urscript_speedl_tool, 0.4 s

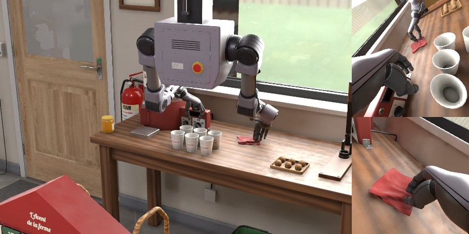R 420 1028 2671, -20 98 7, 9 -5 99, 14, tips 15 33 125, 22 61 125, 5 62 125, -12 61 122, -31 62 109. L 95 926 2749, 5 100 1, -100 5 -8, 40, tips 15 -20 124, 23 -75 125, 5 -74 125, -11 -40 66, -27 -38 59. Base. Camera 1850, 0 32 95, 100 1 0

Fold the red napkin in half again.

speedl(in_tool([0.002, -0.012, -0.001, 0.00, 0.00, 0.00]), a=5) # right
rq_move(253) # right
set_thumb([0.000, 0.013, 0.000]) # right
set_index([-0.004, -0.015, 0.001]) # right
set_middle([0.000, -0.016, 0.000]) # right
set_ring([0.001, -0.015, 0.000]) # right
set_little([0.003, -0.014, 0.000]) # right
speedl(in_tool([0.000, 0.000, 0.000, 0.00, 0.00, 0.00]), a=5) # left
rq_move(149) # left
set_thumb([0.000, 0.000, 0.000]) # left
set_index([0.000, 0.000, 0.000]) # left
set_middle([0.000, 0.000, 0.000]) # left
set_ring([0.000, 0.000, 0.000]) # left
set_little([0.000, 0.000, 0.000]) # left
set_base([0.000, 0.000, 0.000])
